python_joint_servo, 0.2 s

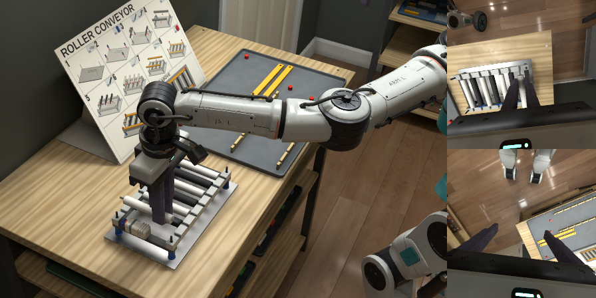R joints 116 4 -91 75 115 -98 72, 440 33 1103, 0 0 -100, 0 100 0, 128. L joints 103 101 -97 47 85 -92 -22, 173 802 920, 0 0 -100, -53 85 0, 17. Torso joints 355. Base. Camera -530 1118 1732, 65 -41 -64, -51 -86 4
right.servo_j([2.018, 0.071, -1.587, 1.301, 1.999, -1.702, 1.255])
right.gripper.move(0.128)
left.servo_j([1.789, 1.764, -1.694, 0.826, 1.482, -1.611, -0.381])
left.gripper.move(0.017)
torso.move(0.355)
base.move(0.000, 0.000, 0.000)

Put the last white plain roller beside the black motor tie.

left.servo_j([1.783, 1.766, -1.735, 0.830, 1.514, -1.577, -0.377])
left.gripper.move(0.000)
